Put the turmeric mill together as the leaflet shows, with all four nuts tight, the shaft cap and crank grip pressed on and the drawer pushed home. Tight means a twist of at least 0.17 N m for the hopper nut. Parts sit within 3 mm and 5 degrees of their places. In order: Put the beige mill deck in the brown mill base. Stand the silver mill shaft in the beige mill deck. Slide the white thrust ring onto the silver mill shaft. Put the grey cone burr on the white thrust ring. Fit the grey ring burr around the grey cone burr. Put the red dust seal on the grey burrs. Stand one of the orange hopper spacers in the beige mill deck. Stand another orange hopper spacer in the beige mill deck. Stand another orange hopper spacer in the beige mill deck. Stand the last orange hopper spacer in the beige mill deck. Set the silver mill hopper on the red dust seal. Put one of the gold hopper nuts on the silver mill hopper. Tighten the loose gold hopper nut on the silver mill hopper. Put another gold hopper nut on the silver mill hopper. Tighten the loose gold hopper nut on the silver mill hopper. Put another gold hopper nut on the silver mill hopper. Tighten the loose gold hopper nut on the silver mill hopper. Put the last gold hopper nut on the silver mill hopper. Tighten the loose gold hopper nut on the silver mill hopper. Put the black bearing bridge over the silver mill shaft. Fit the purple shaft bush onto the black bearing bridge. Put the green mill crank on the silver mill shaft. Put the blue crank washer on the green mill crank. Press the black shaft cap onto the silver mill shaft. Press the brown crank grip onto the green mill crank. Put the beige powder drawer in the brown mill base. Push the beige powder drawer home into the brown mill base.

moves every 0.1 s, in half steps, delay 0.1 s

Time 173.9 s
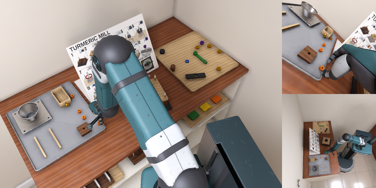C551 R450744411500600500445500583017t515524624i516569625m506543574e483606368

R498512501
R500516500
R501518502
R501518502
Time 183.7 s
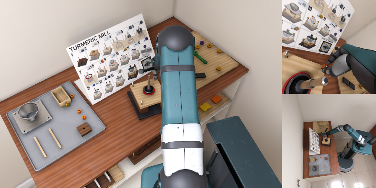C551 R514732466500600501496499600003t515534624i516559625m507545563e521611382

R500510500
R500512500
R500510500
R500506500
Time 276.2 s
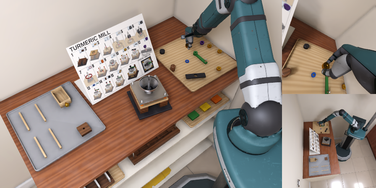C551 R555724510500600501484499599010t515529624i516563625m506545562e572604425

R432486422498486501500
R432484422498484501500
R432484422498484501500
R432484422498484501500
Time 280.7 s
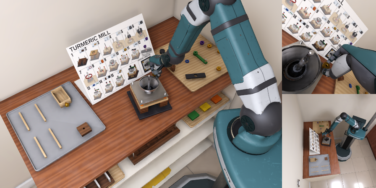C551 R514729466500600500450500587009t515530624i515564626m506545562e550596412

hold
hold
hold
hold
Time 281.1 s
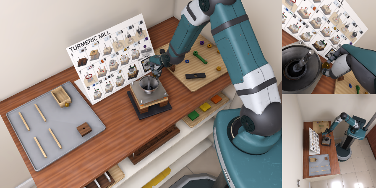C551 R514729466500600500450500587009t515530624i515564626m506545562e550596411

hold
Rt500503499i500497499m500500501
Rt500496500i500504500m500500502
Rt499495500i502505500m500500503
Rt494497500i507503500m500500503
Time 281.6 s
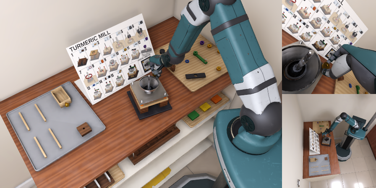C551 R514729466500600500450500587012t515528624i515565625m506545564e550596411

Rt488502500i512498500
Rt485506500i513494500m500500502
Rt489508500i509492500
Rt497509500i502492500m500499502
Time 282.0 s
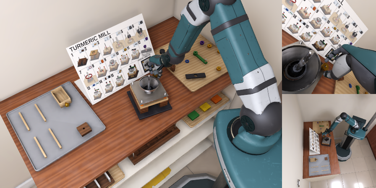C551 R514729466500600500450500587011t502529624i529564626m506545566e550596411

Rt505510499i497491498
Rt508510499i494490498
Rt508505500i495493498m500500501
Rt508504500
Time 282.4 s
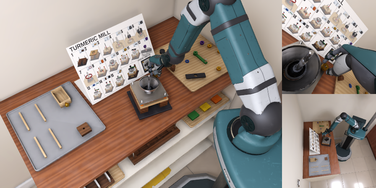C551 R514728466500600500450500587000t502536624i528558626m506544568e550596411

Rt508504499i495494497
Rt509504498i494494497
Rt511504498i494494497
Rt511505498i493494497
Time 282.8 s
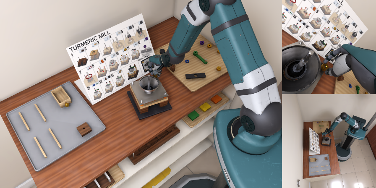C551 R514728466500600500450500587004t505534624i524561626m506544569e550596411

Rt512506498i494493497
Ri495492497
Rt509508498
Rt505498500i498501500
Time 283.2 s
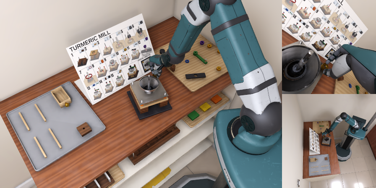C551 R514728466500600500450500587008t513531624i516563625m506544569e550596411

Rt504495500i499504500
Rt503494500i499505500
Rt497496500i503503500
Rt489500500i509500500
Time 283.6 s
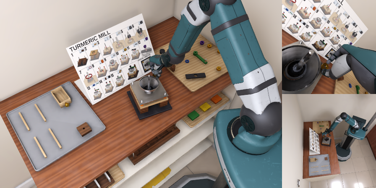C551 R514729466500600500450500587014t517526624i515567625m506544569e550596411

Rt484505500i514495500
Rt486508500i514493500
Rt494509500i507492500
Rt502510500i499491499
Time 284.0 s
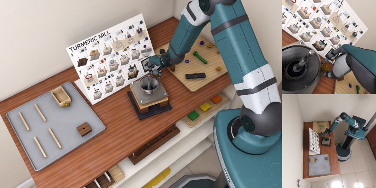C551 R514729466500600500450500587008t501530624i530563626m506544569e550596411

Rt507510499i494490498
Rt508506500
Rt507504499i495494498
Rt508504499
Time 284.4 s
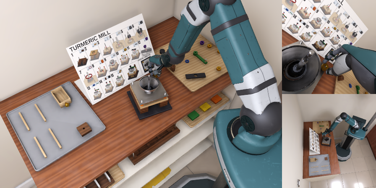C551 R514728466500600500450500587000t503536624i528558626m506544569e550596411

Rt509504499i495495498
Rt510504498i494495497
Rt510505498i493494497
Rt511506498i493493497
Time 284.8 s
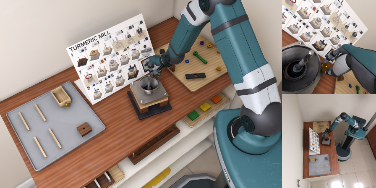C551 R514728466500600500450500587005t507533624i524561626m506544569e550596411

Rt510507498i494492497
Rt509508498
Rt505499500i498501500
Rt503496500i499503500
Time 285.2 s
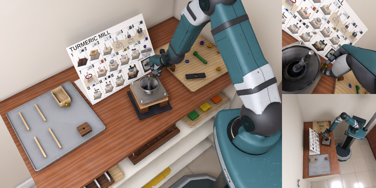C551 R514728466500600500450500587008t515531624i515563625m506544569e550596411

Rt502494500i499505500
Rt499496500i501504500
Rt492499500i507502500
R500500500t486503500i513497500
